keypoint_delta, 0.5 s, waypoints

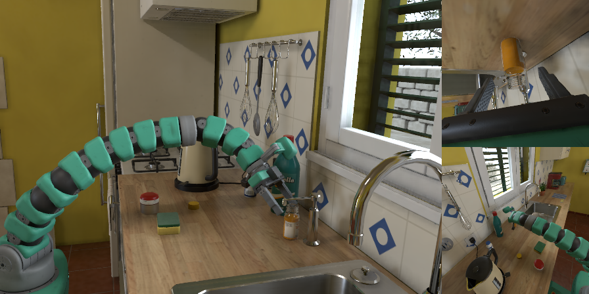R 198 404 1049, 57 70 -43, 60 1 80, 79. Camera 496, 1 22 98, 100 -3 0

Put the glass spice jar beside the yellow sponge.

R521533485502500500501500501
